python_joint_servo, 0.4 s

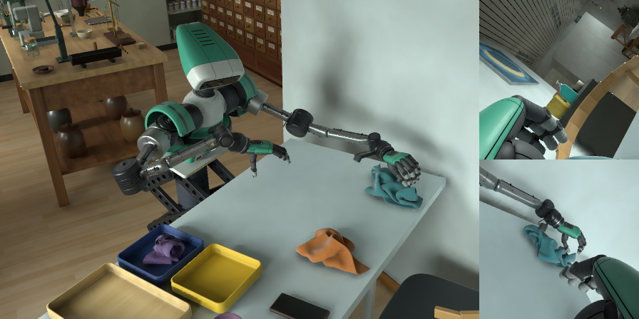R joints 76 74 -45 128 98 -53 -4, 479 -132 204, 18 25 -95, 54 78 31, 96, tips 15 -12 123, 21 106 124, 4 106 125, -13 107 122, -28 105 102. L joints 75 17 -26 36 102 -32 -87, 852 200 83, 68 -22 -69, -52 53 -68, 31, tips 15 -24 125, 21 -70 125, 4 -70 125, -13 -71 122, -27 -73 109. Torso joints 140. Base. Camera 1370 -1425 1075, -55 69 -47, 80 59 -6
right.servo_j([1.327, 1.296, -0.784, 2.239, 1.703, -0.923, -0.072])
right.gripper.move(0.096)
right.move_thumb(0.015, -0.012, 0.123)
right.move_index(0.021, 0.106, 0.124)
right.move_middle(0.004, 0.106, 0.125)
right.move_ring(-0.013, 0.107, 0.122)
right.move_little(-0.028, 0.105, 0.102)
left.servo_j([1.316, 0.302, -0.452, 0.621, 1.777, -0.550, -1.521])
left.gripper.move(0.031)
left.move_thumb(0.015, -0.024, 0.125)
left.move_index(0.021, -0.070, 0.125)
left.move_middle(0.004, -0.070, 0.125)
left.move_ring(-0.013, -0.071, 0.122)
left.move_little(-0.027, -0.073, 0.109)
torso.move(0.140)
base.move(0.000, 0.000, 0.000)

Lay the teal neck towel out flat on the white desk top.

left.servo_j([1.460, 0.183, -0.327, 0.258, 1.877, -0.612, -1.844])
left.gripper.move(0.032)
